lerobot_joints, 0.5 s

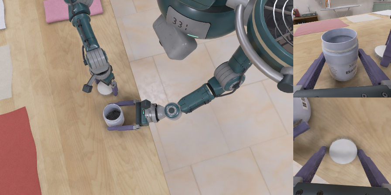R joints 43 52 -70 106 58 -81 -122, 290 -217 14, 0 0 -100, -11 -99 0, 80. L joints 19 -1 -41 57 105 -25 80, 391 -128 40, 47 -85 -25, -88 -48 0, 78. Torso joints 669. Camera 577 110 968, -32 -16 -93, -47 88 1
{"right_j1.pos": 42.7, "right_j2.pos": 51.8, "right_j3.pos": -69.6, "right_j4.pos": 106.2, "right_j5.pos": 58.0, "right_j6.pos": -80.6, "right_j7.pos": -121.6, "right_grip.pos": 100, "left_j1.pos": 19.0, "left_j2.pos": -0.8, "left_j3.pos": -40.9, "left_j4.pos": 56.9, "left_j5.pos": 105.3, "left_j6.pos": -24.6, "left_j7.pos": 79.9, "left_grip.pos": 98, "t1.pos": 669.0}

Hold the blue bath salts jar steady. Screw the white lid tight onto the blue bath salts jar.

{"right_j1.pos": 42.7, "right_j2.pos": 51.8, "right_j3.pos": -69.6, "right_j4.pos": 106.2, "right_j5.pos": 58.0, "right_j6.pos": -80.7, "right_j7.pos": -121.6, "right_grip.pos": 65, "left_j1.pos": 19.0, "left_j2.pos": -0.8, "left_j3.pos": -40.9, "left_j4.pos": 56.9, "left_j5.pos": 105.3, "left_j6.pos": -24.6, "left_j7.pos": 79.9, "left_grip.pos": 65, "t1.pos": 669.0}
